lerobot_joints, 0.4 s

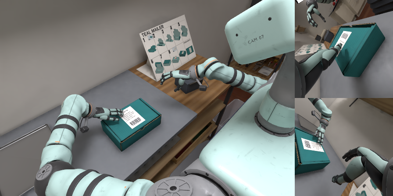R joints 9 53 -9 135 60 -61 34, 429 -204 1025, 38 23 -90, 77 47 44, 60, tips 12 3 104, 18 75 105, 3 75 105. L joints 63 38 -59 70 123 -72 -55, 542 90 917, 17 -5 -98, 20 98 -1, 25, tips 47 -87 62, 23 -121 81, 4 -129 86. Torso joints 304. Base. Camera 23 332 1575, 52 -51 -68, -70 -71 0
{"right_j1.pos": 9.1, "right_j2.pos": 52.7, "right_j3.pos": -8.7, "right_j4.pos": 135.1, "right_j5.pos": 60.2, "right_j6.pos": -61.2, "right_j7.pos": 33.6, "right_grip.pos": 74, "right_thumb_x.pos": 12.3, "right_thumb_y.pos": 3.3, "right_thumb_z.pos": 104.1, "right_index_x.pos": 17.6, "right_index_y.pos": 75.4, "right_index_z.pos": 105.3, "right_middle_x.pos": 3.1, "right_middle_y.pos": 75.4, "right_middle_z.pos": 105.0, "left_j1.pos": 63.3, "left_j2.pos": 38.4, "left_j3.pos": -59.1, "left_j4.pos": 69.7, "left_j5.pos": 122.7, "left_j6.pos": -72.1, "left_j7.pos": -54.9, "left_grip.pos": 31, "left_thumb_x.pos": 46.8, "left_thumb_y.pos": -87.2, "left_thumb_z.pos": 62.3, "left_index_x.pos": 22.8, "left_index_y.pos": -120.8, "left_index_z.pos": 80.8, "left_middle_x.pos": 3.7, "left_middle_y.pos": -128.8, "left_middle_z.pos": 85.6, "t1.pos": 304.2, "forward.pos": 0.0, "left.pos": 0.0, "turn_left.pos": 0.0}

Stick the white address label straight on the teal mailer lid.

{"right_j1.pos": 9.1, "right_j2.pos": 52.7, "right_j3.pos": -8.7, "right_j4.pos": 135.1, "right_j5.pos": 60.2, "right_j6.pos": -61.2, "right_j7.pos": 33.6, "right_grip.pos": 74, "right_thumb_x.pos": 12.4, "right_thumb_y.pos": 3.3, "right_thumb_z.pos": 104.1, "right_index_x.pos": 17.6, "right_index_y.pos": 75.6, "right_index_z.pos": 105.2, "right_middle_x.pos": 3.2, "right_middle_y.pos": 75.6, "right_middle_z.pos": 105.0, "left_j1.pos": 62.8, "left_j2.pos": 37.7, "left_j3.pos": -59.0, "left_j4.pos": 68.6, "left_j5.pos": 122.2, "left_j6.pos": -71.7, "left_j7.pos": -55.9, "left_grip.pos": 31, "left_thumb_x.pos": 46.5, "left_thumb_y.pos": -87.1, "left_thumb_z.pos": 62.4, "left_index_x.pos": 22.9, "left_index_y.pos": -120.8, "left_index_z.pos": 80.9, "left_middle_x.pos": 3.8, "left_middle_y.pos": -128.9, "left_middle_z.pos": 85.5, "t1.pos": 304.2, "forward.pos": 0.0, "left.pos": 0.0, "turn_left.pos": 0.0}
